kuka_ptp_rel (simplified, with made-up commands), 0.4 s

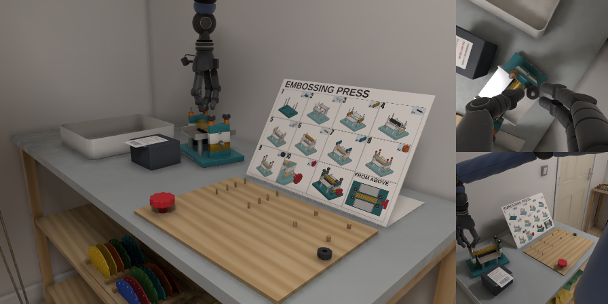R joints 82 5 -104 69 -73 -2 127, 836 101 160, 0 0 -100, 89 46 0, 28, tips 0 -25 176, 15 25 177, -15 24 178. Torso joints 927. Base. Camera 107 -975 389, 58 76 -29, 79 -61 0

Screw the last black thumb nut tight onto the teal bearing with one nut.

PTP_REL {A1 6.64, A2 4.21, A3 -5.99, A4 9.27, A5 3.69, A6 4.90, A7 -1.02}
GRIP(28.2)
SET_thumb({thumb_x 0.0, thumb_y -1.1, thumb_z 0.0})
SET_index({index_x 0.0, index_y -0.3, index_z 1.0})
SET_torso({t1 17.6})
